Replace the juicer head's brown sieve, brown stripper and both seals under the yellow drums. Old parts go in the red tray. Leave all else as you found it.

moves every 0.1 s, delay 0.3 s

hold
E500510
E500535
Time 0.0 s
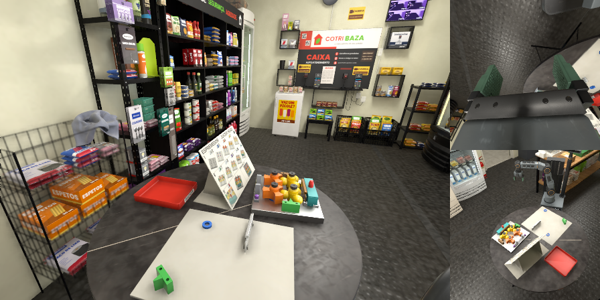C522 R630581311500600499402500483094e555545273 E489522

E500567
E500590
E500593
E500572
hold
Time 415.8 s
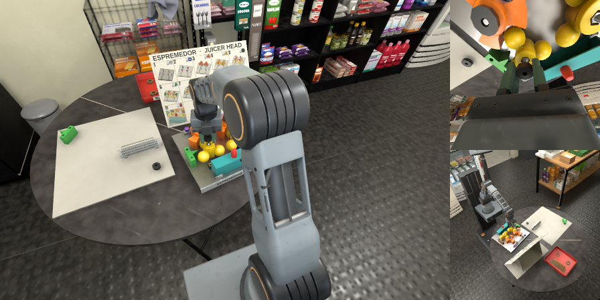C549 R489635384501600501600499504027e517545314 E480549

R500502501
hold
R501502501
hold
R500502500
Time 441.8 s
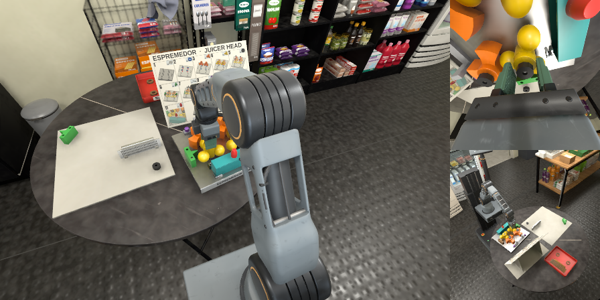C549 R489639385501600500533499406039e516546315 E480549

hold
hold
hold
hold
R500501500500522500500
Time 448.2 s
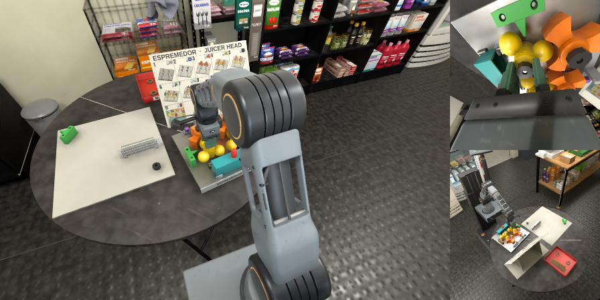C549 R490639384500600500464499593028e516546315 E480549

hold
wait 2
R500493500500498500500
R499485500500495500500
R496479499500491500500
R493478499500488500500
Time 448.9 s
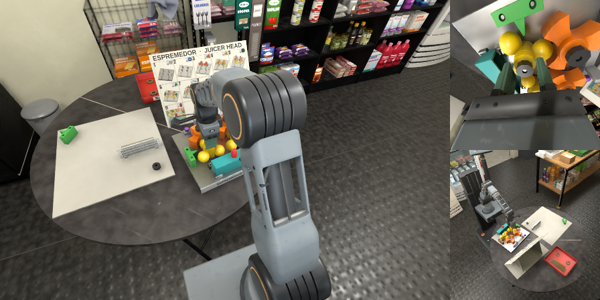C549 R490638384500600500466499594040e516546315 E480549

R489485498500485500500
R485494497500483500500
R482500496499482500500
R482500496500482500500
R482500496500482500500
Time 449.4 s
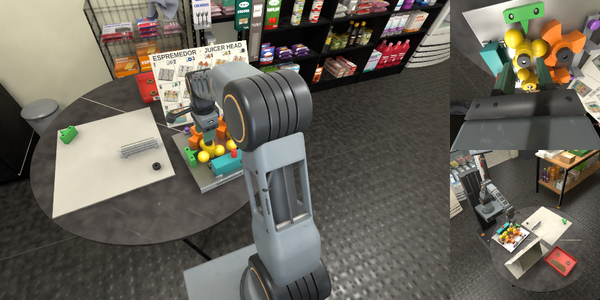C549 R487629384499600501449499586040e517544312 E480549

R482500496500482500500
R482500497500482500500
R481500498500482500500
R482500497500482500500
R482501496500482500500
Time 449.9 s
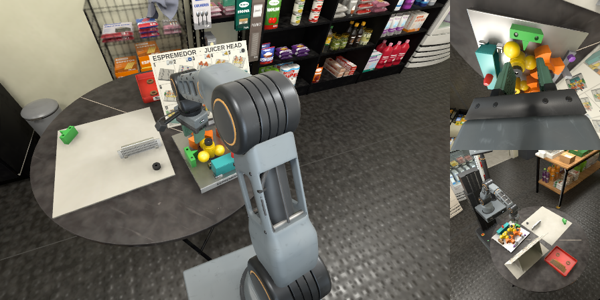C549 R478629382500600500424500565040e513545312 E480549

R483500496500482500500
R483501496500482500500
R483501496500482500500
R483500496500482500500
R483502497500482500500
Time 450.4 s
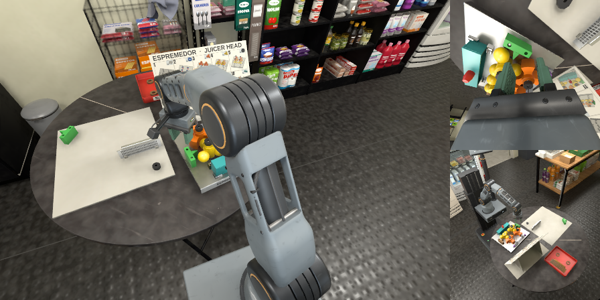C549 R468629381500600500407500536040e509547313 E480549

R484504497500482501500
R485507497500482501500
R485506497500482500500
R485507498500482500500
R485508498500482500500
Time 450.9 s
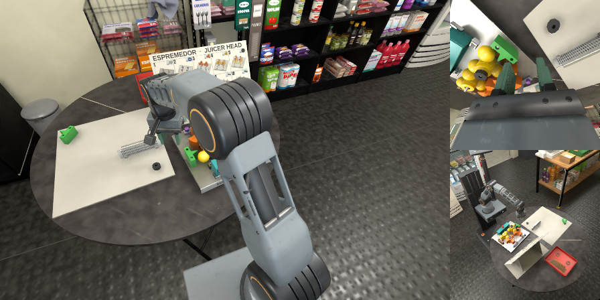C549 R459630379500600500400500504040e505549314 E480549

R484507497500482500500
R483506497500482500500
R484507496500482500500
R485508496500482500500
R486509496500482500500
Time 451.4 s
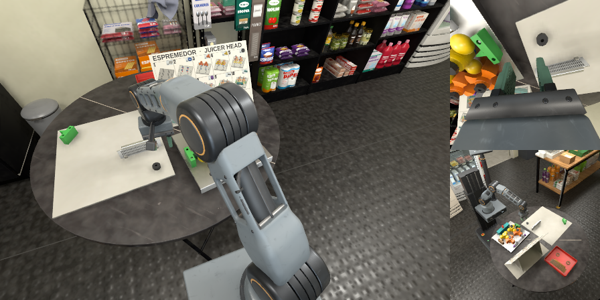C549 R451634378500600500404500471040e500552315 E480549

R487510496500482500500
R490518497500483500500
R493526499500485500500
R497530500500487500500
R499528500500489501500
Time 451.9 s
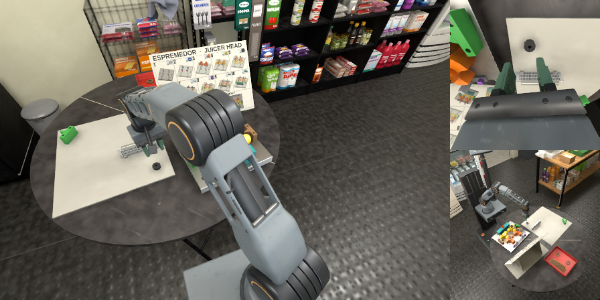C549 R443638376500600500419500441040e495556316 E480549

R501521499500492501500
R501515499500495500500
R500510499500497500500
R500507500500498500500
hold
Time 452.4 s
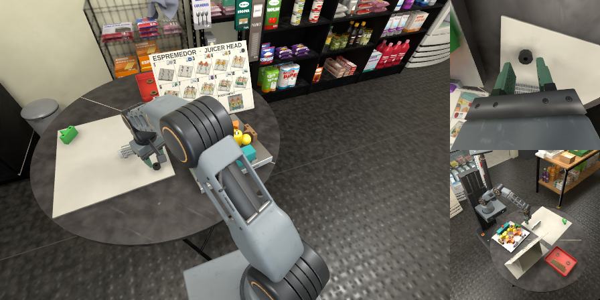C549 R441652376500600500435500424040e492561319 E480549

hold
R500500500
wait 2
R500501500
R500503501
R500505501
R500507501500499500503
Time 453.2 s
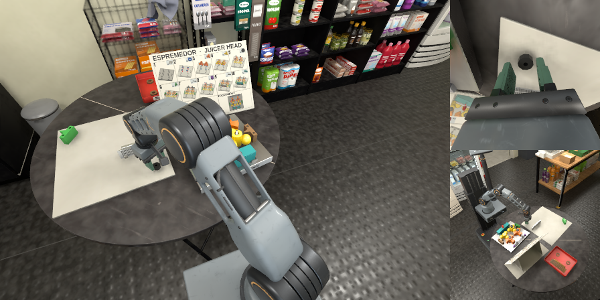C549 R441655376500600500437500422040e491562320 E480549

R500507500
R500507500
R500507499
R500508500500500500503
R500507500500500500495
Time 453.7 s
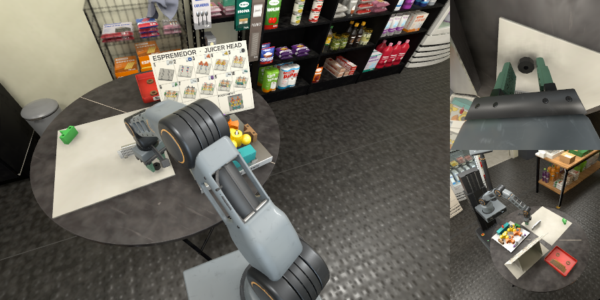C549 R441658376500600500438500422040e490564321 E480549

R500504500
R500502500
R500501500500500500505
hold
R500499500
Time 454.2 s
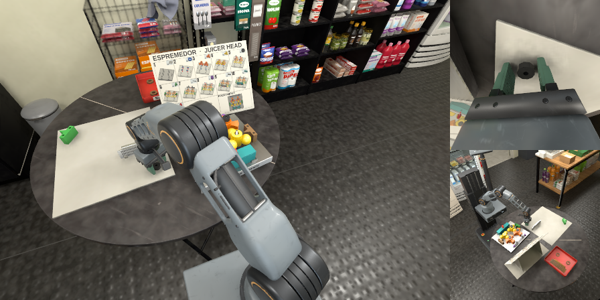C549 R441661376500600500438500422040e489565322 E480549

hold
hold
hold
R500500500500500500462
hold
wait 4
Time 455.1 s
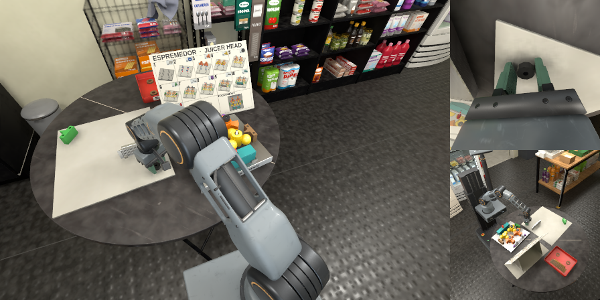C549 R441661376500600500438500422031e489565322 E480549

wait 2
R500493500
R500484499500498500500
R499472499500497500500
R499466500500496500500
R501463501500494500500
R506466502500492500500
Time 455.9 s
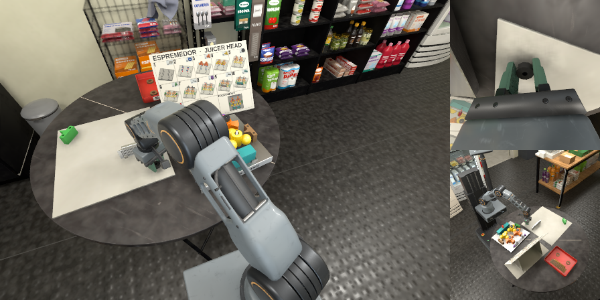C549 R441658376500600500439500421028e490564321 E480549

R510472502499488500500
R514478502499485500500
R515481502500483500500
R516482502500482500500
R516483502500481499500
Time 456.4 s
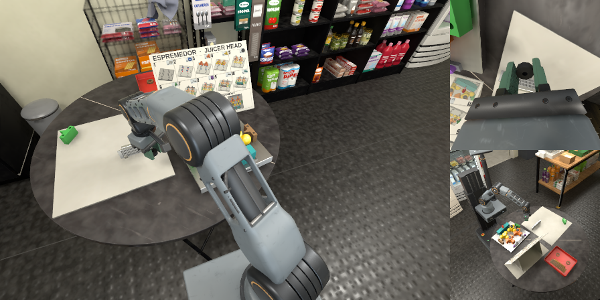C549 R443641376500600500450500413028e495557317 E480549

R517482503500482500500
R518482504500482500500
R520485505500482500500
R522491508500482499500
R524496510500482500500
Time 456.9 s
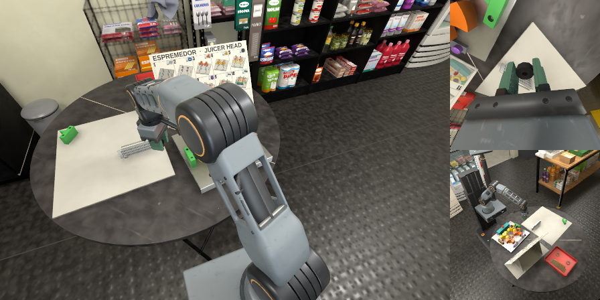C549 R451631377500600499481499402028e501551314 E480549

R525499511500482500500
R525500511500482500500
R526500510500482500500
R527500509500482500500
R527500509500482499500
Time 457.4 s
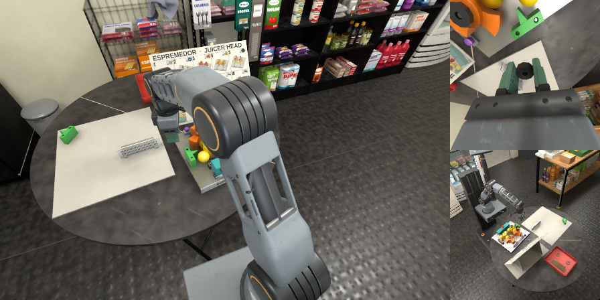C549 R463627381500600499514499401028e507548314 E480549

R527500509501482499500
R528500508500482500500
R528498508500482500500
R527498509500482500500
R526500509500482500500
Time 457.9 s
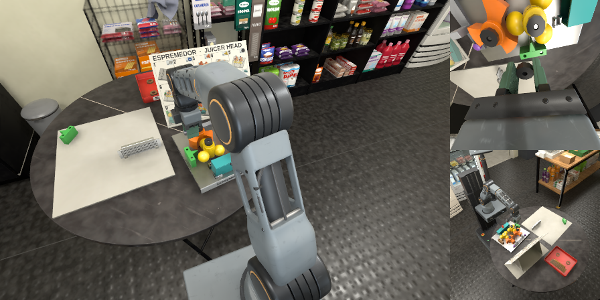C549 R477627386501600500546499411028e513547314 E480549

R527501508500482500500
R528500509500482500500
R528499510500482500500
R528500511500483499500
R528501511501483499500
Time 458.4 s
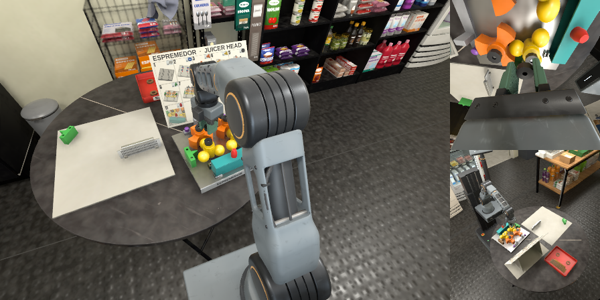C549 R491627390500600500572500431028e518546315 E480549

R528501510501482500500
R527500509500482500500
R525501509500482500500
R518506507500485500500
R511512504500488500500
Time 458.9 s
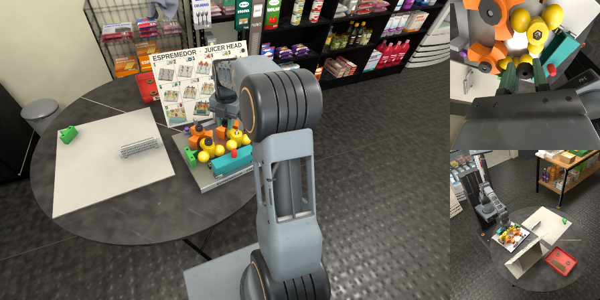C549 R506627395500600500591500458028e523546317 E480549

R504515501500492499500
R501514500500495500500
R500510500500497500500
R501506501500498500500
hold
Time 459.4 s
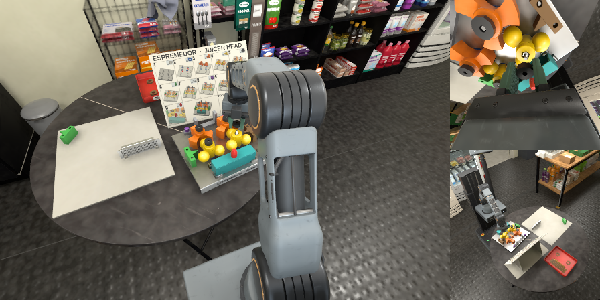C549 R514631398501600500598499482028e526548320 E480549

R500500500
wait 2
R500501500
R500502500
R500503500
R500503500
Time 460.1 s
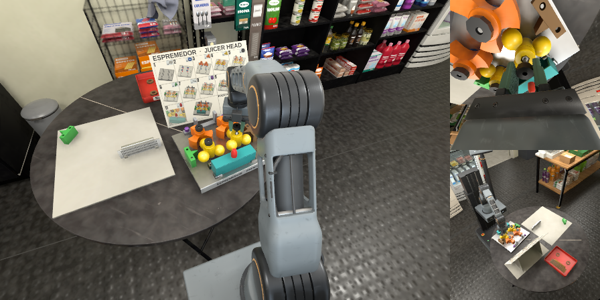C549 R514634398501600500599499485028e526549321 E480549

R500502499
R501502499
hold
hold
hold
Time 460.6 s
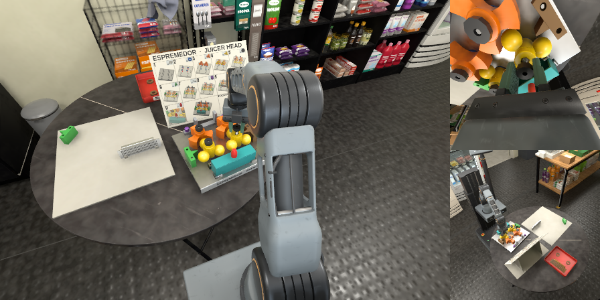C549 R514635398501600500599499485028e525549322 E480549

R499500500500502500500
R499501501500505500500
R499502501500506500500
R500502500500507500500
R500502500500507500500
R500503500500508500500
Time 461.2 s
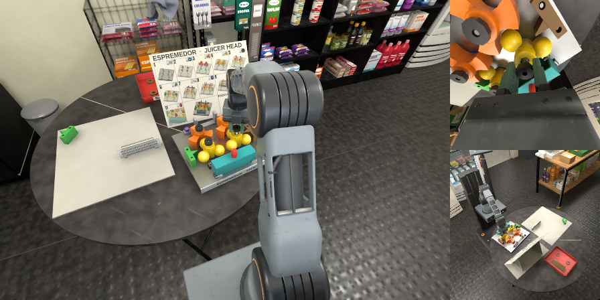C549 R514636398501600500598499482028e525549322 E480549

R500503500500508500500
R500501499500507500500
hold
R500500500
hold
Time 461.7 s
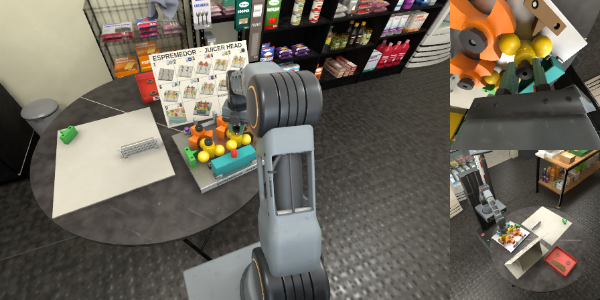C549 R514637398501600500595499468028e525549322 E480549

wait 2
R500501500
R500501501
R500502501
R500502501
R500503500
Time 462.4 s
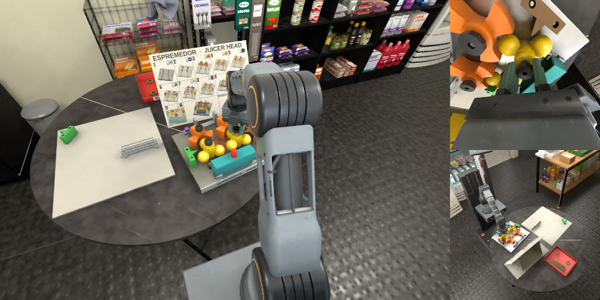C549 R514637398501600500594499466028e525549322 E480549

hold
R500502500
hold
hold
R500501501500522500500
R500501500500544500500
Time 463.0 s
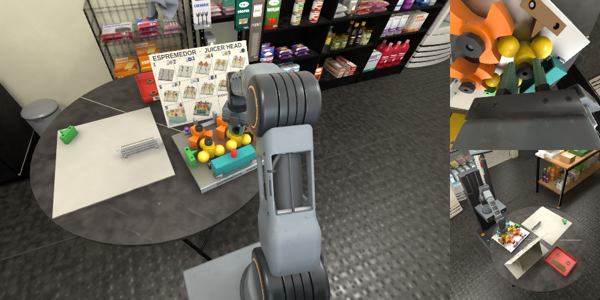C549 R515638398501600500594499466028e525550323 E480549

R499501501500554500500
R499501501500555500500
R499501501500554500500
R499501501500554500500
R499501501500554500500
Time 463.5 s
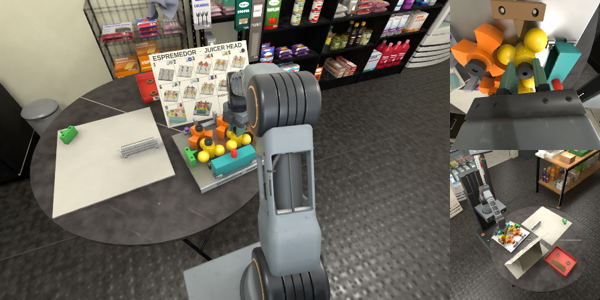C549 R515638399501600500558499418028e525550323 E480549

R499501501500554500500
R499501501500554500500
R499502502500554500500
R499502502500554500500
R499502502500554500500
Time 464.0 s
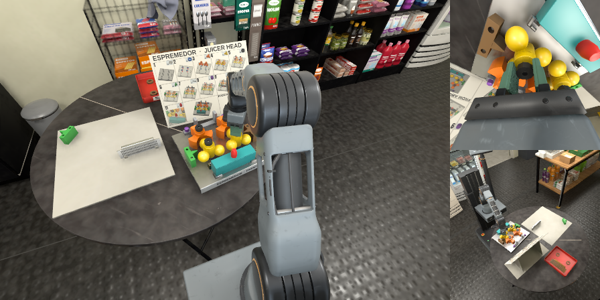C549 R515638399500600499464499407028e525550323 E480549

R499501502500554500500
R499501501500555500500
R500501501500555500500
R500501501500554500500
R500501501500554500500
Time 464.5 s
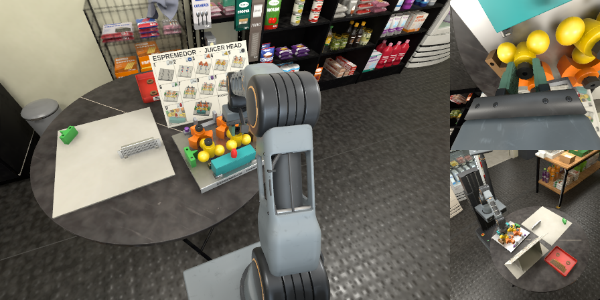C549 R516638399500600499402500478028e525550323 E480549

R500501501500554500500
R500502501500554500500
R500502501500554500500
R500502501500554500500
R500502501500554500500
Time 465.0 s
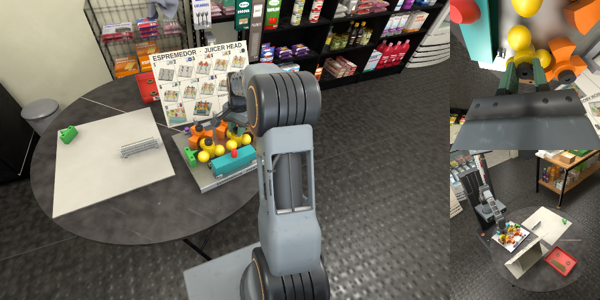C549 R516638398499600500428500569028e525550323 E480549

R500502501500554500500
R500502501500554500500
R500501501500555500500
R499501500500555500500
R499501500500554500500
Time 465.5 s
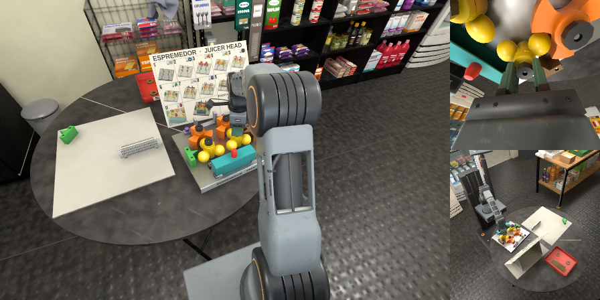C549 R515638398499600501518499598028e525550323 E480549

R499501500500550500500
R499501500500532500500
hold
R499501500500502500500
hold
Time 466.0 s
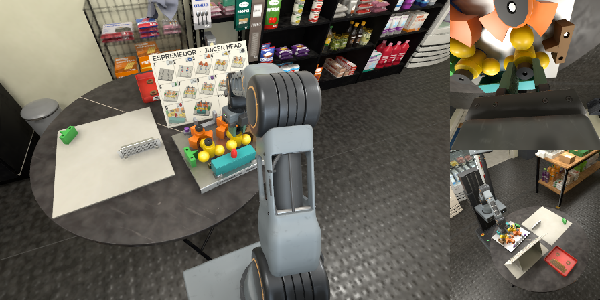C549 R515638398500600501590499544028e525550323 E480549

hold
R499501500500500500515
R499501500500500500511
hold
hold
hold
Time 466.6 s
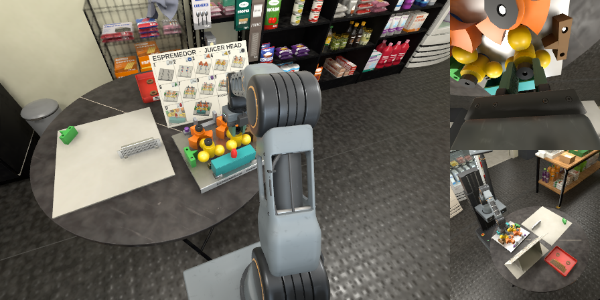C549 R515639398500600501592499539028e525550323 E480549

hold
R500500500500496500500
R500500500500477500500
R501500500500457500500
R501499500500447500500
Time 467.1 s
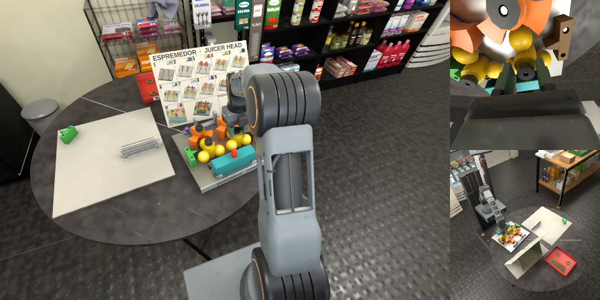C549 R515639398500600501592499540039e525550323 E480549

R500499500500445500500
R500500500500444500500
R500500500500445500500
R501500500500445500500
R501500500500445500500
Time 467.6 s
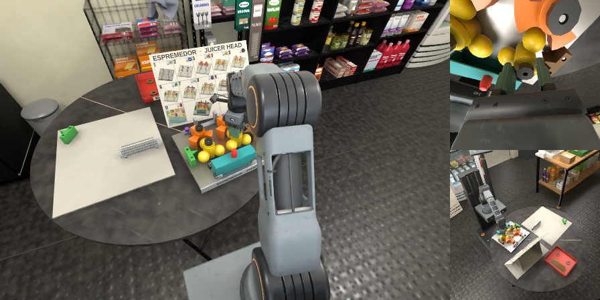C549 R515639398500600501534499594039e525550323 E480549

R500500500500445500500
R500500501500445499500
R500500501500444499500
R499500500500444500500
R499500499499445500500
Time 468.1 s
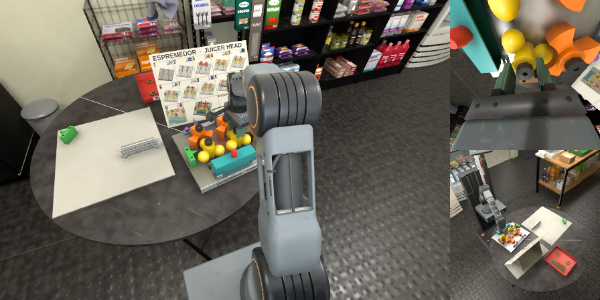C549 R516639398499600500438499579039e525550323 E480549

R499499500500445500500
R500499500500445500500
R501500500500445500500
R501500500500445500500
R500500500500445500500
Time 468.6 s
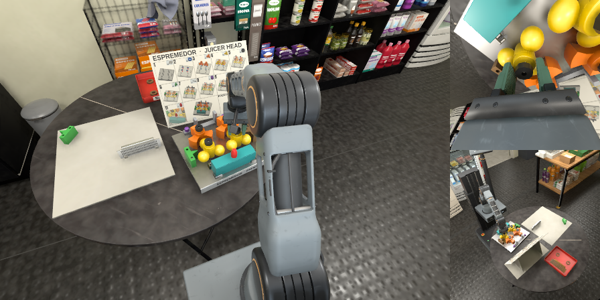C549 R515638399499600500401499489039e525550323 E480549

R500500500500445500500
R500500500500444500500
R500500500500444500500
R500499500500445500500
R500499500500445500500
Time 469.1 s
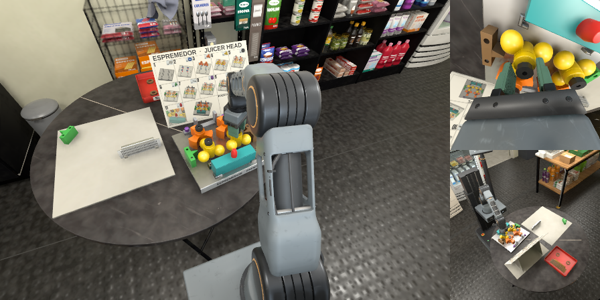C549 R515638399500600499456499410039e525550323 E480549

R500499500500445500500
R500499500500445500500
R500500500500445500500
R500500500500445500500
R500500500500448500500
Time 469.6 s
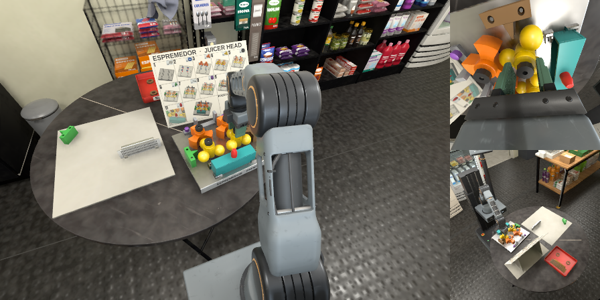C549 R515638399501600499553499415039e525550323 E480549

R500500500500467500500
R500500500500487500500
hold
R500500500500500500461
hold
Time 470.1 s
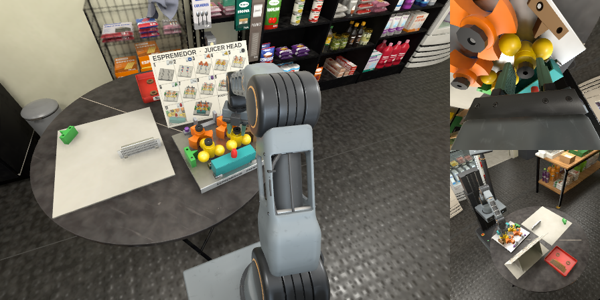C549 R514638398501600500598499478039e525550323 E480549

hold
hold
hold
hold
hold
hold
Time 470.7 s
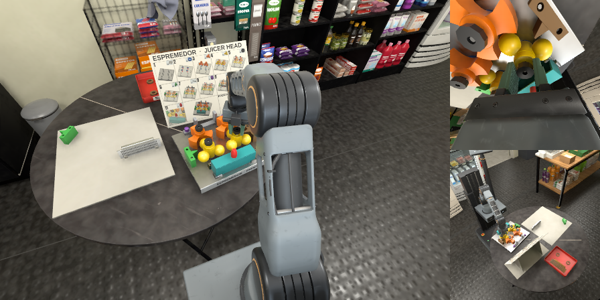C549 R515638398501600500598499479029e525550323 E480549

R500500500501521500500
R500501500501542500500
R500501500500551500500
R500501500500552501500
R500501500500552500500
R500501500500552500500
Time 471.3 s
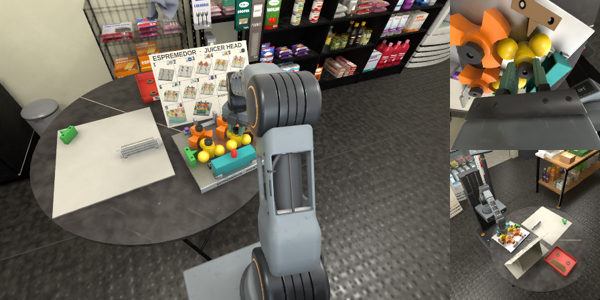C549 R515638398501600500583499444029e525550323 E480549

R500501501500551500500
R500501501500551500500
R500501501501552500500
R500501501500552500500
R500501501500552500500
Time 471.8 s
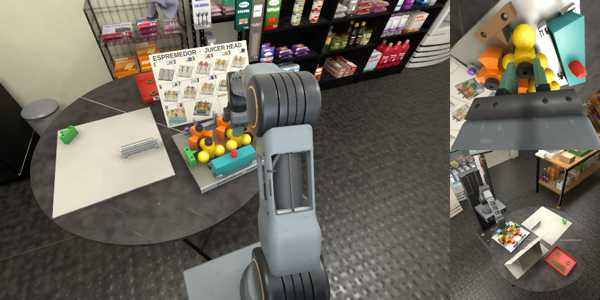C549 R515638399501600499503499400029e525550323 E480549

R500501501501552500500
R500501501500552500500
R500501501500551500500
R500502501500551500500
R499502501500552500500
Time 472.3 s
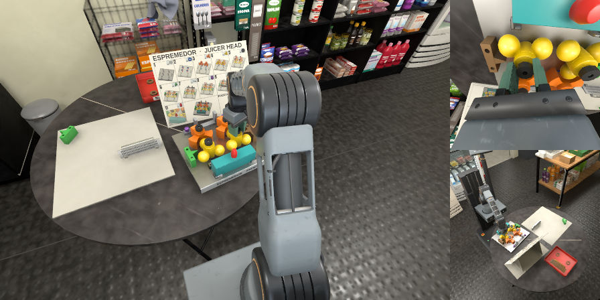C549 R516638399500600499420499439029e525550323 E480549

R499502501500552500500
R500502501500551500500
R500502501500551500500
R500502501500552500500
R500502501500552500500
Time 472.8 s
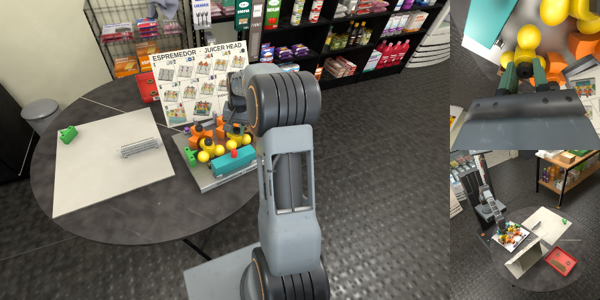C549 R516638398499600500404499528029e525550323 E480549

R500502501500552500500
R500502501500552500500
R500502501500551500500
R500502501500551500500
R500502500500552500500
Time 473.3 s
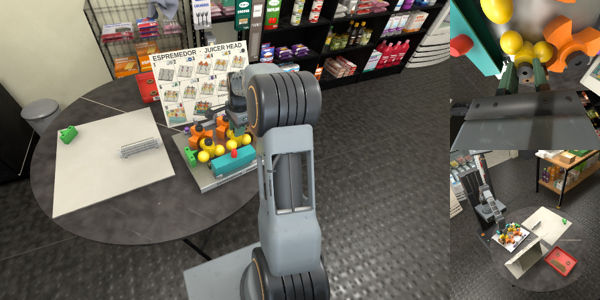C549 R516638398499600500467499594029e525550323 E480549

R499501500500552500500
R499501500500552500500
R499501500500551500500
R499501500500548500500
R499501500500531500500
